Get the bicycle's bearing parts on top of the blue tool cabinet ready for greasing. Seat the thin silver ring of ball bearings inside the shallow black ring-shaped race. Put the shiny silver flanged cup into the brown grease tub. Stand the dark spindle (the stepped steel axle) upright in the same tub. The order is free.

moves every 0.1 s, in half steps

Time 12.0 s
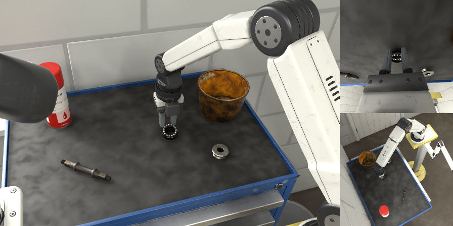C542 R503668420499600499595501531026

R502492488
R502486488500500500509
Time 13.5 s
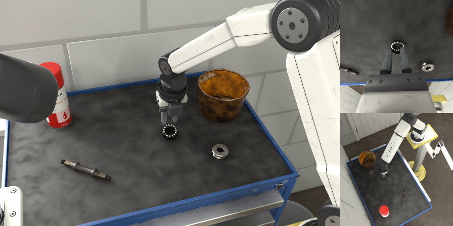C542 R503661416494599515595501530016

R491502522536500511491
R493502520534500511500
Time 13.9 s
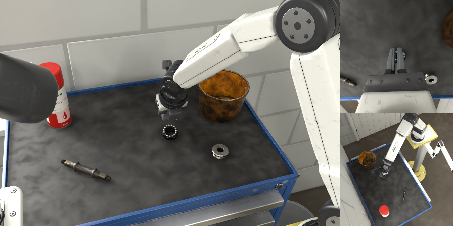C542 R502661421488592538595500531004

R494506510520500507500
R496514506512500504500
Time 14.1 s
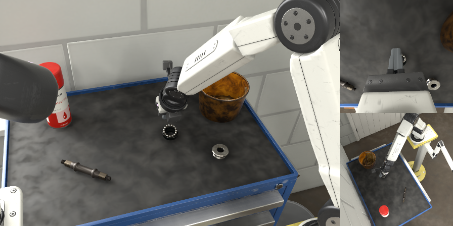C542 R501662422485588545595501531000

R498522502
R500520500
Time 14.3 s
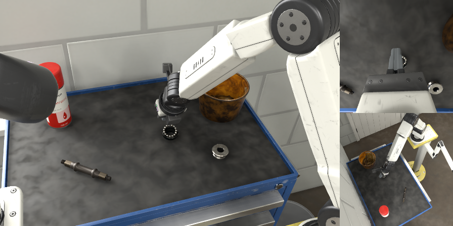C542 R501664422484587547595500531000

hold
R500502500500500502500
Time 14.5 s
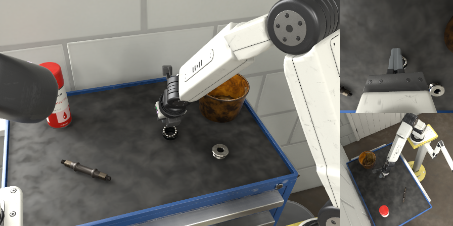C542 R501665422484587547595500531000

R500500500
R500500500500500500500
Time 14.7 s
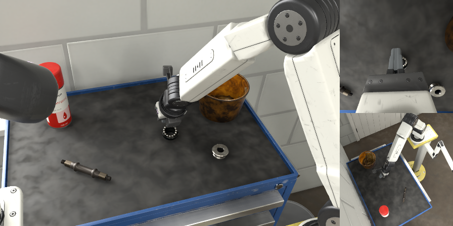C542 R501665422484587547595501531000

hold
R502502498
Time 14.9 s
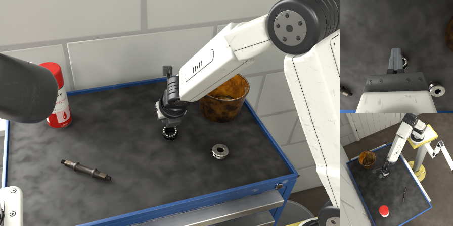C542 R501665422484587547595501531000

R506504498
R506506496
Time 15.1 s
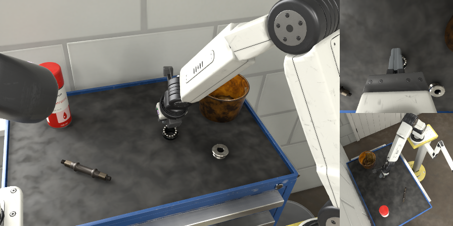C542 R501666422484587547595501531000

R506506496
R504506494
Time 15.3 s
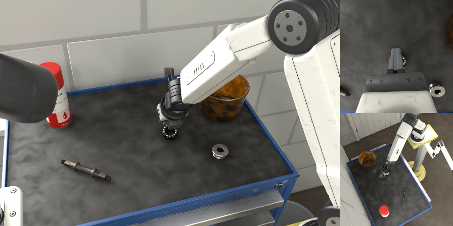C542 R502666421484587547595501531000

R504506494
R504502494
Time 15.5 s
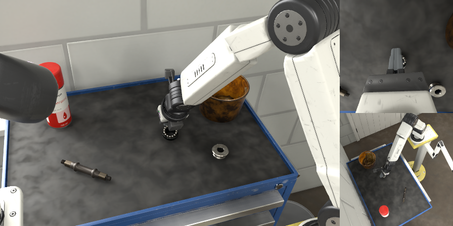C542 R502667421484587547595501531000

R504500492
R502500492
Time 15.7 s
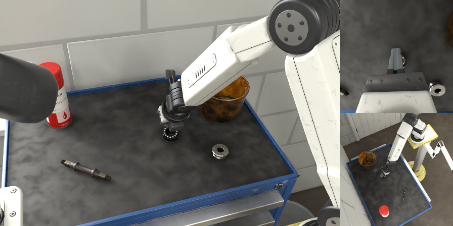C542 R503667420484587547595501531000

R502500492
hold
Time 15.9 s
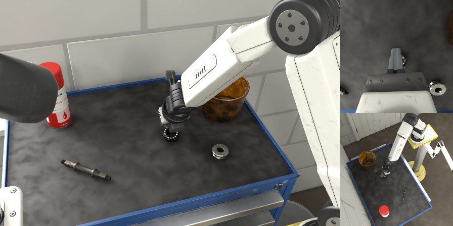C542 R503667419484587547595501531000

hold
hold
R500502500
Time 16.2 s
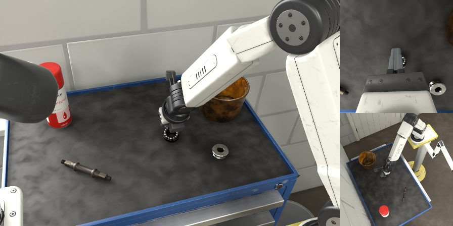C542 R503667419484587547595501531000

R500504500
R500506498
